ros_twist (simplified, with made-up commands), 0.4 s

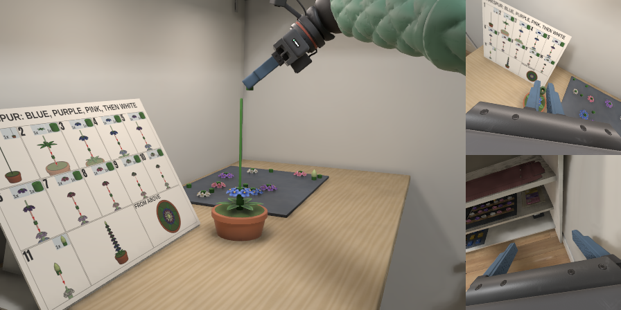R 454 -242 565, 84 0 -54, 0 -100 0, 110. L 872 394 1067, 71 30 -64, 39 -92 0, 13. Base. Camera 492 1173 1082, 46 -87 -18, -88 -47 1

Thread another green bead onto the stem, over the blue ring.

right_twist: {linear: {x: 0.000, y: 0.000, z: 0.000}, angular: {x: 0.00, y: 0.00, z: 0.00}}
right_gripper: {position: 0.110}
left_twist: {linear: {x: 0.031, y: 0.009, z: -0.027}, angular: {x: 0.00, y: 0.00, z: 0.00}}
left_gripper: {position: 0.010}
cmd_vel: {linear: {x: 0.000, y: 0.000}, angular: {z: 0.000}}
